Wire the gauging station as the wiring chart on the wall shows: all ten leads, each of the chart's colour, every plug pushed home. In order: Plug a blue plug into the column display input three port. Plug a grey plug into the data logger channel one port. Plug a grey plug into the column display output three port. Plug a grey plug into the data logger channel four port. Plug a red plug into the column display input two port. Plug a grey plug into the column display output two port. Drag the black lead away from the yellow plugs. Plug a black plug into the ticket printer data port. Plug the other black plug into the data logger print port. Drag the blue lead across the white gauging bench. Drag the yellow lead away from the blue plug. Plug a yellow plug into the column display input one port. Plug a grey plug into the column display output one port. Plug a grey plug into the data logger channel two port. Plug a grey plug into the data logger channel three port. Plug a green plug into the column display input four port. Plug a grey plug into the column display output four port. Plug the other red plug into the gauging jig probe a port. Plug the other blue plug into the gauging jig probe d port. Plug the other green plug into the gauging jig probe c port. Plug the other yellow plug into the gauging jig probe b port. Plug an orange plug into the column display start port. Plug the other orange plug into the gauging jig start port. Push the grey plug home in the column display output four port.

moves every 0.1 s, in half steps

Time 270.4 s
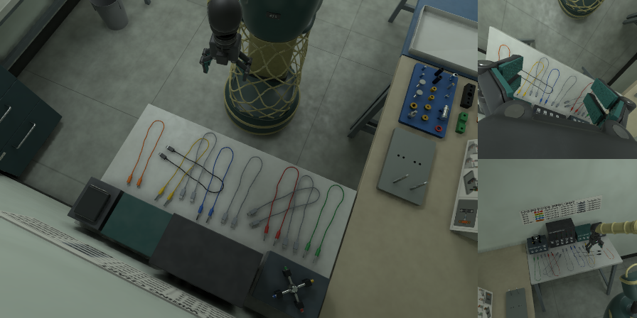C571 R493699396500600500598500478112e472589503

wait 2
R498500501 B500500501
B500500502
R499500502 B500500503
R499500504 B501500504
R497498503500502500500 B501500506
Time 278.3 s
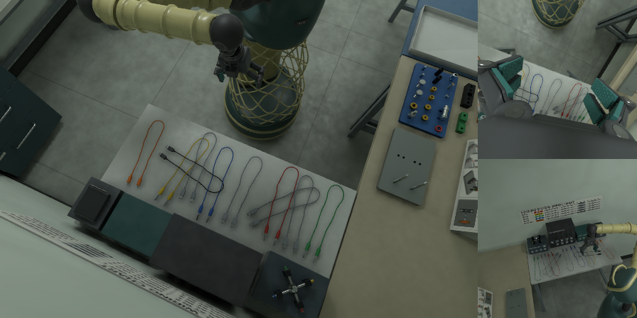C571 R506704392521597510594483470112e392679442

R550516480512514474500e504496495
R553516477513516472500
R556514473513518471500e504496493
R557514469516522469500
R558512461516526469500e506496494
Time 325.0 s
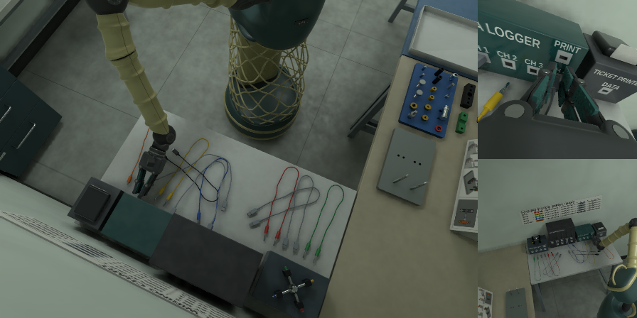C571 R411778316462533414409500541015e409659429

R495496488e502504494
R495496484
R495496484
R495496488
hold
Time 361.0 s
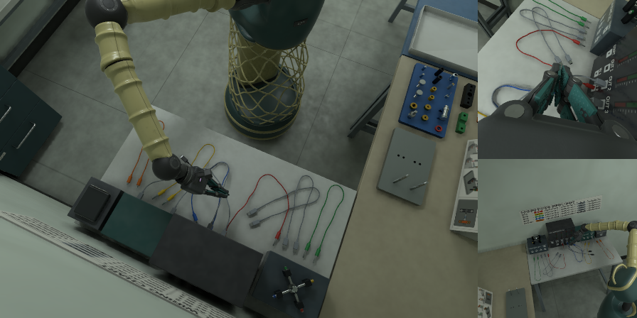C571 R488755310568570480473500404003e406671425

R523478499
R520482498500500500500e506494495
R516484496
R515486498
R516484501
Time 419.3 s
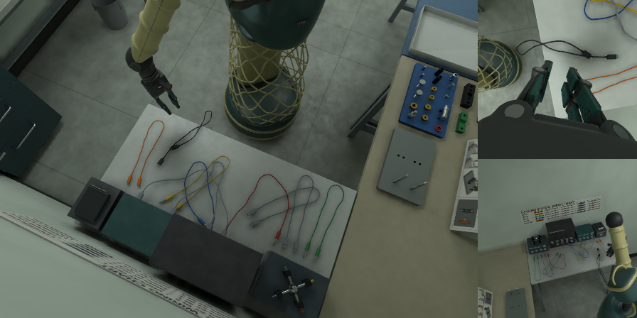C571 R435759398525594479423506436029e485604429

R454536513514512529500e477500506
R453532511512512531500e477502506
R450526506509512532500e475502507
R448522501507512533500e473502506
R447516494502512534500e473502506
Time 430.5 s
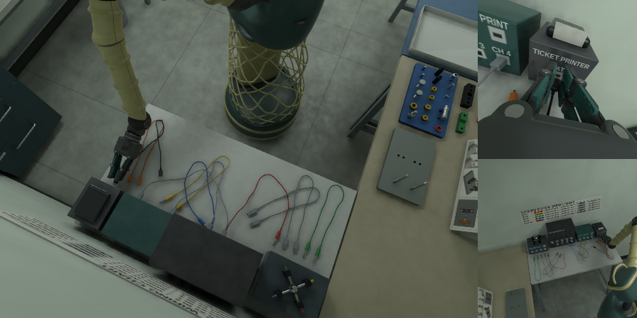C571 R386777331462532413408500540015e410650435

R494504494
hold
hold
hold
hold
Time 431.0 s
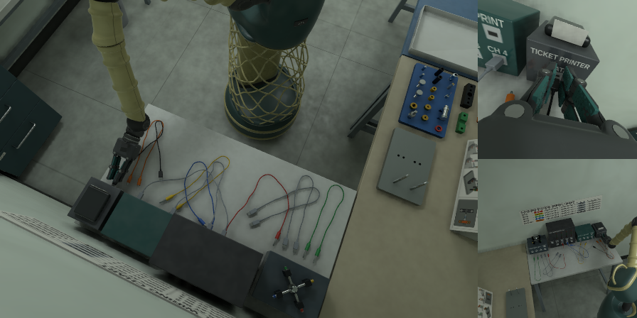C571 R385778330462532413408500540015e409651434

hold
R502498501
R502498501
hold
hold
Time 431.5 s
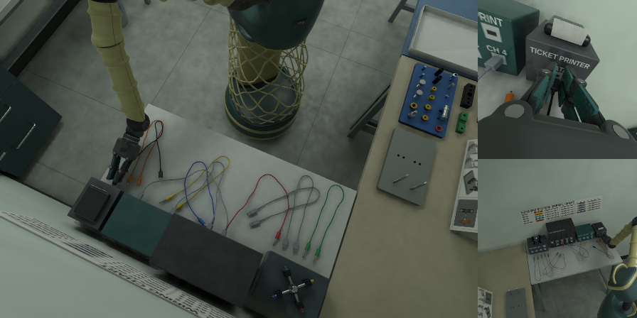C571 R384778330462532413408500540015e410651434

hold
R504494499
hold
R504494501
hold
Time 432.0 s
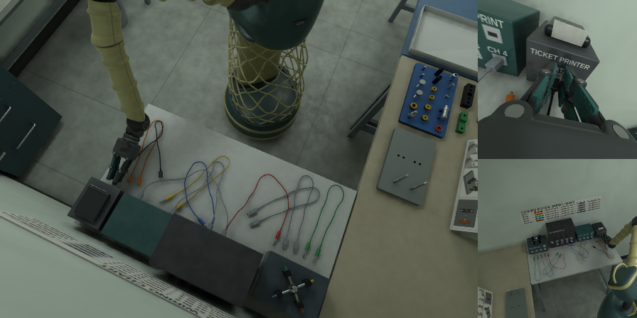C571 R384778330462532413408500540015e410650434

hold
R504494499
hold
R503494497
R501496496
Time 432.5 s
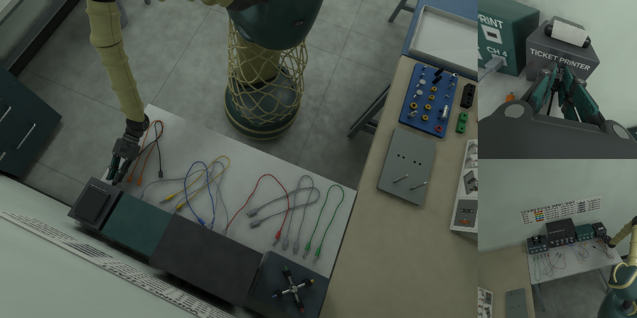C571 R384778330462533413408500540015e411649434

R502496494
R502494494
R500494494
hold
hold
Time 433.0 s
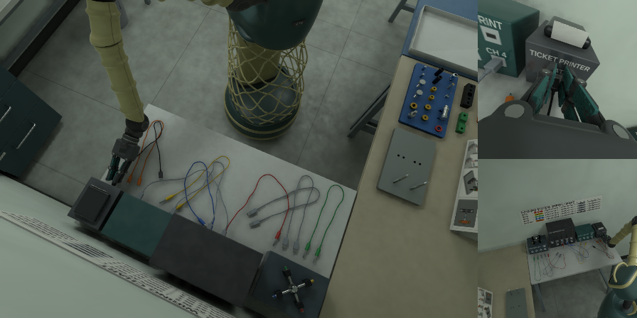C571 R384777329462533414408500540015e411649434

hold
R499498491
R498498487
R497498482
R494498479
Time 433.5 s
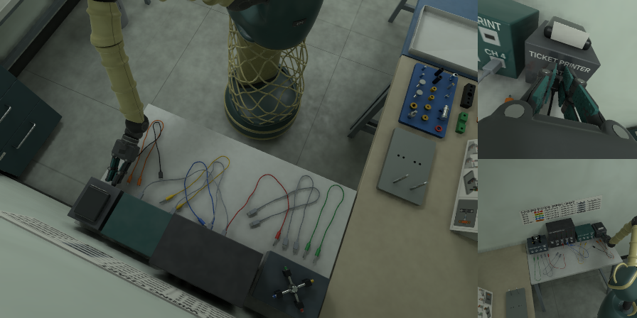C571 R384777328462533414409500541015e411650434

hold
hold
hold
R498498493
R499498498
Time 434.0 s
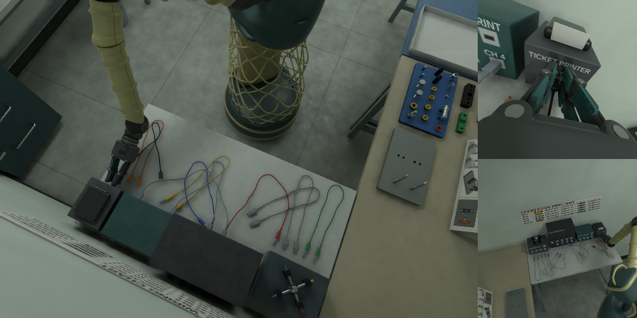C571 R384777328462533414409500541015e410651434

R500498500e499506498
R503498503
hold
hold
R504496501500500500514
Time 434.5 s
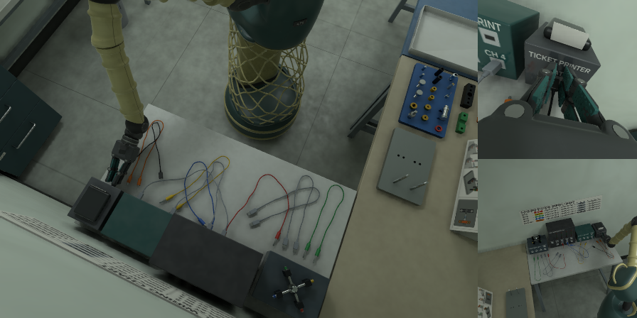C571 R384777328462532413408500540015e411651433

hold
hold
R505498504
R508496509
R513490519
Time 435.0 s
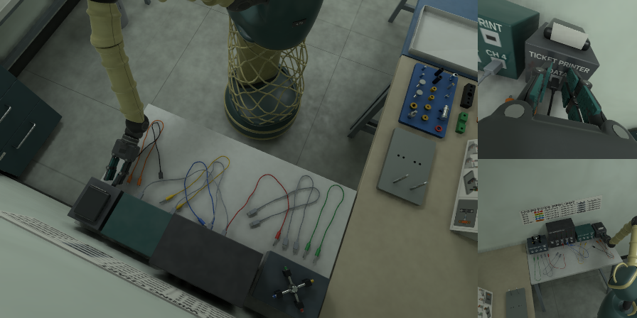C571 R384777329462532413408500540029e411650434

R516480530
R519474539
R517476534
R511488518
hold
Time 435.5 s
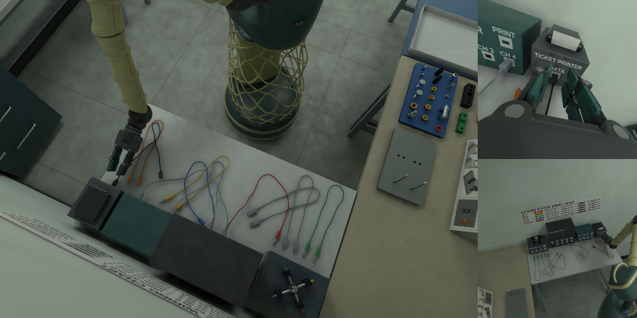C571 R388772336462532413408500540029e414643437

hold
hold
hold
hold
R492508498
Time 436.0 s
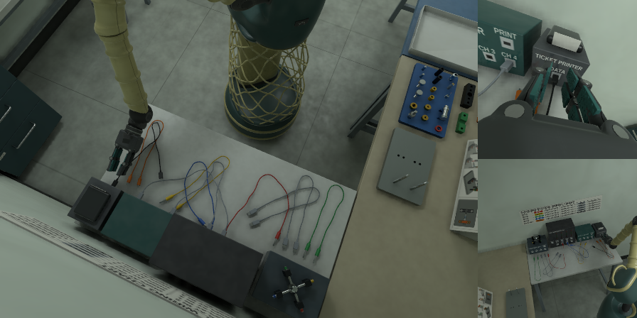C571 R388772336462531413408500540029e413644437

R490510497
R497506497
hold
hold
hold
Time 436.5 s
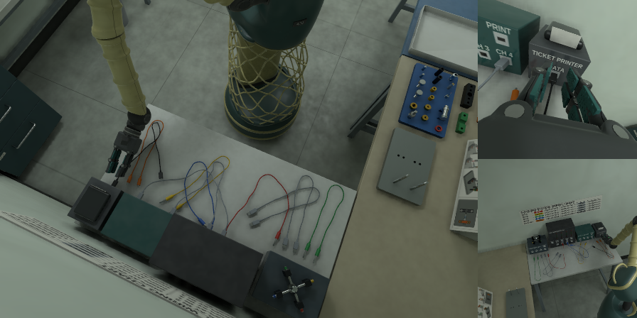C571 R386774335462532413408501540029e412645437

hold
hold
Re492510493
R503498503
Re483514493
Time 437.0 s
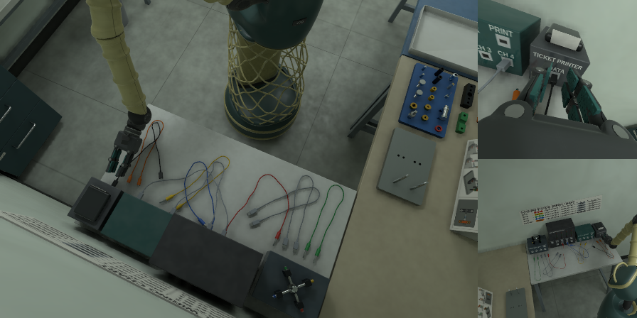C571 R387773335462532413408500540029e413643436

R501504502e479514494
Re477512493
Re477512493
Re477510493
Re479508494
